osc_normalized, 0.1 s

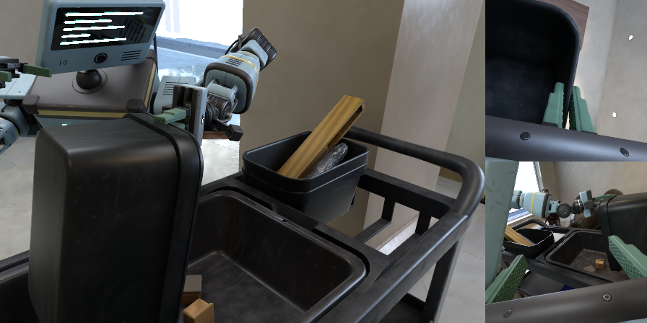R 395 -38 1187, 24 97 -7, 97 -23 10, 110. L 689 338 1175, 95 -26 15, -12 11 99, 9. Camera 1268 477 1372, -92 -2 -40, -3 100 3

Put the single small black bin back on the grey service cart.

[0.000, 0.000, 0.000, 0.000, 0.000, 0.000, -1.00, -0.004, -0.008, 0.034, 0.082, 0.056, -0.042, 1.00]
